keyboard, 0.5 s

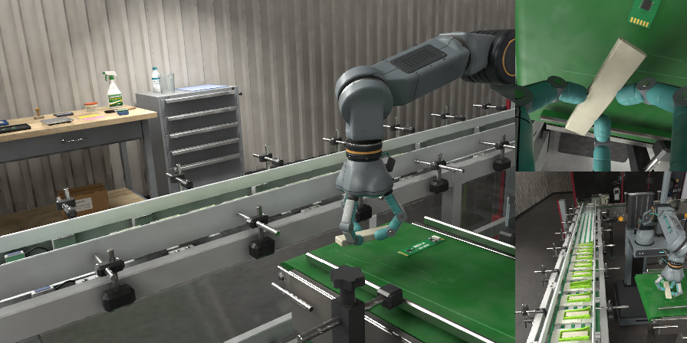R 165 360 794, 0 100 0, 33 0 -94, 32, tips 0 -24 134, 21 13 133, -20 13 133. Camera 409, -2 27 96, 100 7 0

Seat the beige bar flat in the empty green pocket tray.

> a4 r20 w16 e1 x15
